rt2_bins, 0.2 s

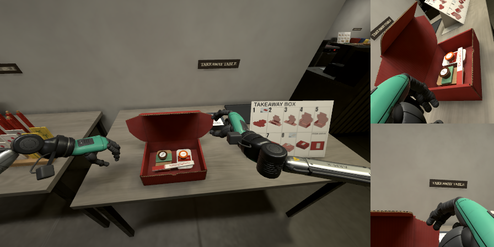R 481 -149 1056, 62 47 -63, 78 -34 53, 40, tips 15 19 124, 24 74 125, 6 74 125, -10 40 66, -21 39 60. L 438 245 943, 10 -14 -99, -56 81 -17, 21, tips 15 -29 124, 21 -65 125, 4 -65 125, -13 -65 121, -27 -67 109. Base. Head -5 35. Camera 119 -8 1366, 77 -7 -63, -9 -100 1

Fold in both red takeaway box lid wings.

0 131 113 125 145 148 135 148 128 128 128 128 128 128 128 128 128 128 128 128 128 128 128 128 128 128 128 128 128 200 128 128 128 128 128 128 128 128 128 128 128 128 128 128 128 128 128 128 128 128
